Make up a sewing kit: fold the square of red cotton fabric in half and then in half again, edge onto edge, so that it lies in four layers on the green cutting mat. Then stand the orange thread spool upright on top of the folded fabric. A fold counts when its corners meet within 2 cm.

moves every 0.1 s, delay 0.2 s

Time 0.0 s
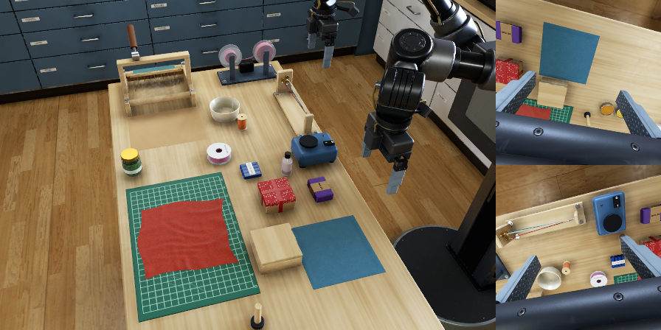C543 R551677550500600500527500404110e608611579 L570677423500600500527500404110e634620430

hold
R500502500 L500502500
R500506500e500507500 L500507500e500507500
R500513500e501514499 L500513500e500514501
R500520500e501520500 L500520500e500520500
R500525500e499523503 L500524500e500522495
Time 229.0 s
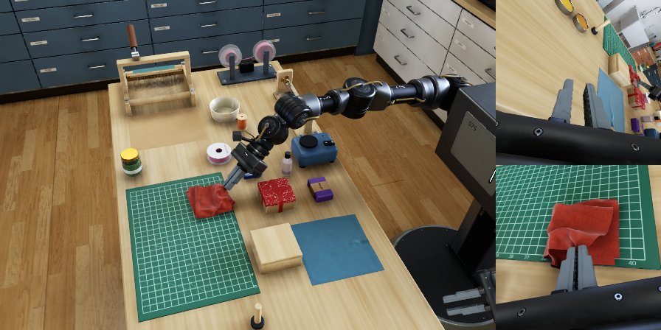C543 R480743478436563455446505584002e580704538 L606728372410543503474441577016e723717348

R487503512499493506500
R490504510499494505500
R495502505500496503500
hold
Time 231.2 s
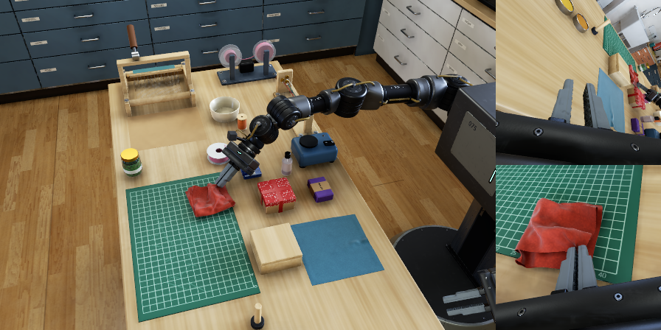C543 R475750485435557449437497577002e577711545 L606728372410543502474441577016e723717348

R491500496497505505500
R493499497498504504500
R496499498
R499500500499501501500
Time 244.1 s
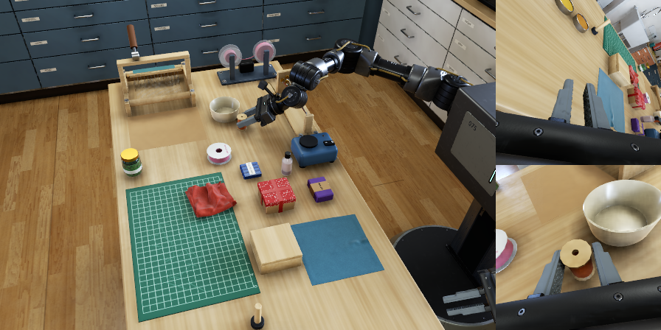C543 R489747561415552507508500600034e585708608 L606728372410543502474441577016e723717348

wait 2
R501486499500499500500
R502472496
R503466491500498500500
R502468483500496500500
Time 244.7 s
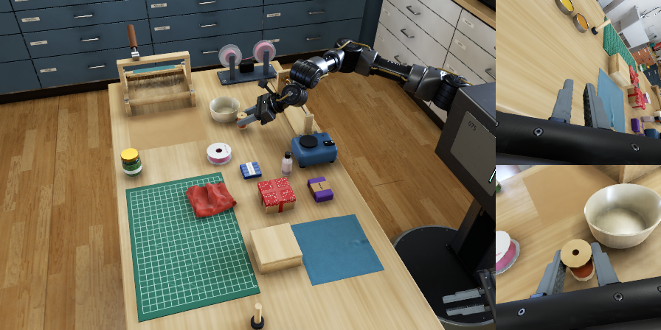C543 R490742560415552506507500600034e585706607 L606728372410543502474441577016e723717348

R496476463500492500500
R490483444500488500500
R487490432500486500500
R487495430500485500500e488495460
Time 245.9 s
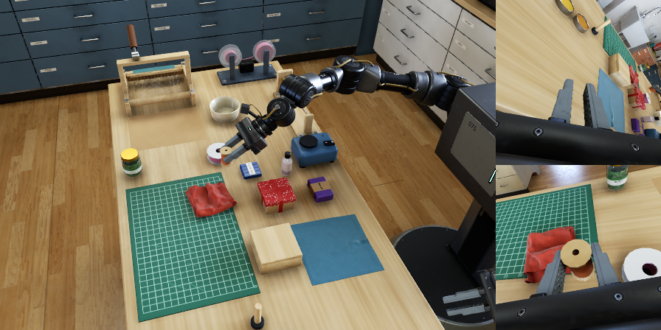C543 R478732491422553466460500592034e577701557 L606728372410543502474441577016e723717348

R490517470500496500500
R492514479500497501500
R496509490
hold
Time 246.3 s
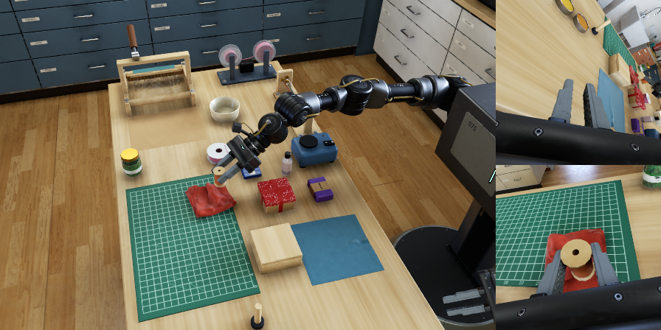C543 R474738477425552461454500589034e581706535 L606728372410543502474441577016e723717348

hold
hold
hold
R499505501
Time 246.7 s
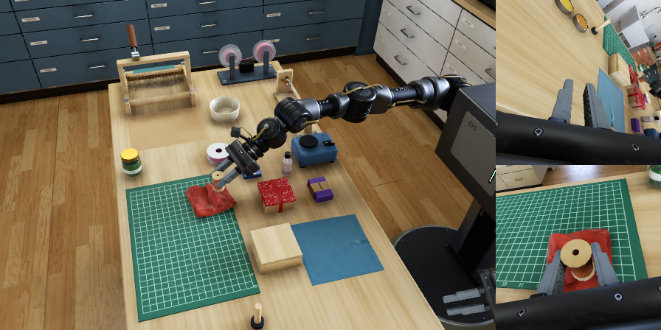C543 R474739477424552461454500589034e581707534 L606728372410543502474441577016e723717348

R499511503
R499514503
R500513502
R500510501
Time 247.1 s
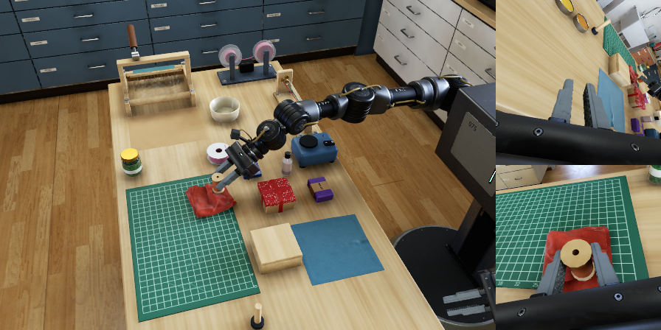C543 R473742478424552461454500589034e580709536 L606728372410543502474441577016e723717348

R500507500
hold
hold
hold
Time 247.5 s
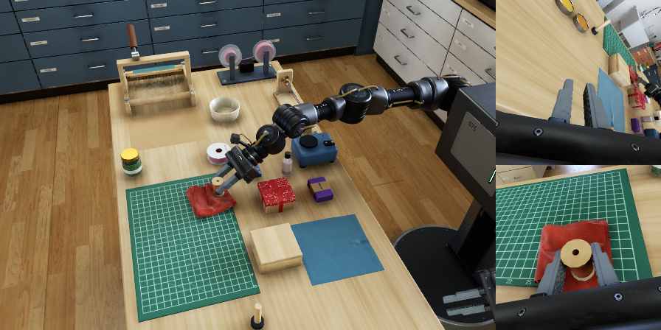C543 R473745478424552461454500589034e580711537 L606728372410543502474441577016e723717348

R500500500500500500520
hold
hold
hold
hold
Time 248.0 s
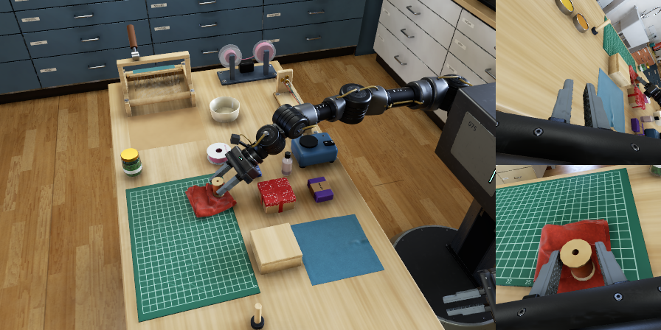C543 R473745478424552461454500589054e580711537 L606728372410543502474441577016e723717348

hold
R506494503500500499500
R512486506
R518478511501500498500
R524474514502500496500
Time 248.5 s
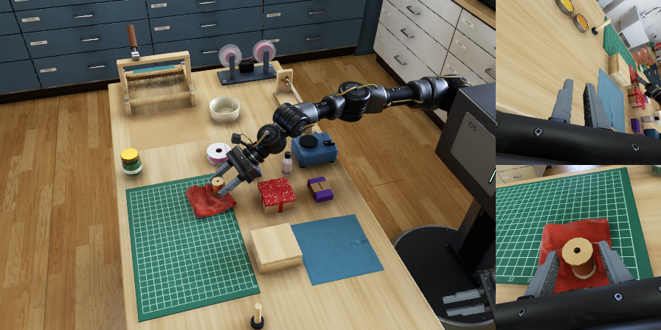C543 R476742480425553461454500589054e578708543 L606728372410543503474441577016e723717348

R530471522504501492500
R534471529506501488500
R532474531507502486500
R526481527506502487500
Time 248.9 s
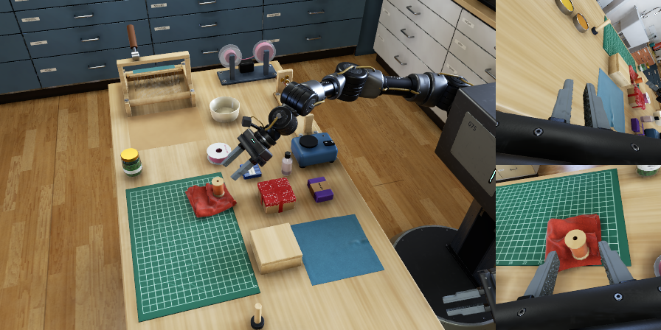C543 R487732488430562465455500589054e578697556 L606728372410543503474441577016e723717348

R516489516504502491500
hold
hold
hold
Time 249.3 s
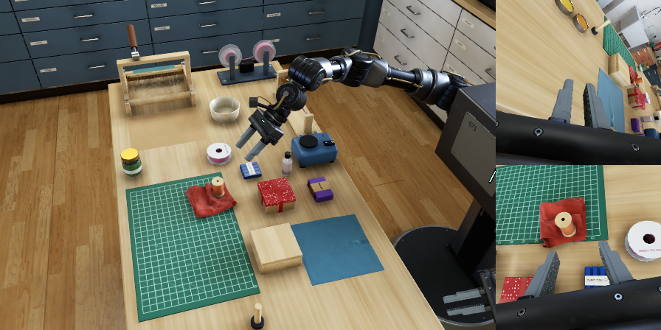C543 R494726495437572470457500590054e580690557 L607728372410543502474441577016e723717348

hold
hold
hold
hold
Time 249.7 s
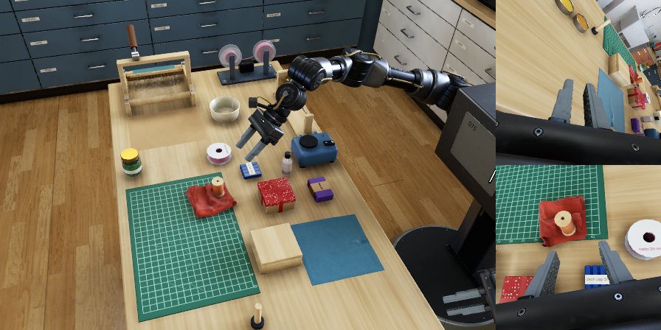C543 R494726495437572470457500590054e580690557 L606728372410543502474441577016e723717348

hold
hold
hold
hold
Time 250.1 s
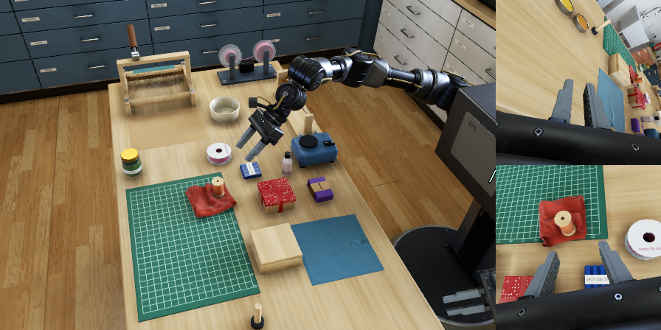C543 R494726495437572470457500590054e580690557 L606728372410543502474441577016e723717348

hold
hold
hold
hold
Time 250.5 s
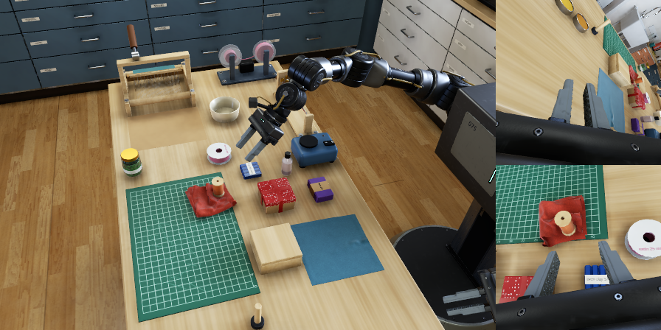C543 R494726495437572470457500590054e580690557 L606728372410543502474441577016e723717348

done
